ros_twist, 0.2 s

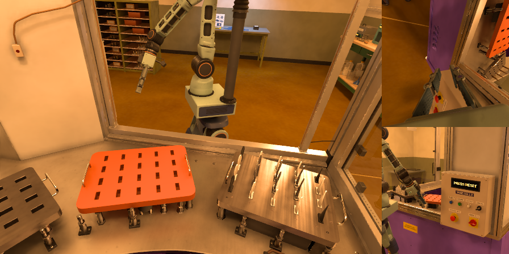R 374 4 189, 40 38 -83, -6 92 39, 30. Base. Camera 384 1085 637, -23 -81 -54, -97 25 3

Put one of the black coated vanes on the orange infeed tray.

twist: {linear: {x: 0.023, y: 0.224, z: 0.051}, angular: {x: -0.36, y: 0.28, z: -0.06}}
gripper: {position: 0.030}
cmd_vel: {linear: {x: 0.000, y: 0.000}, angular: {z: 0.00}}
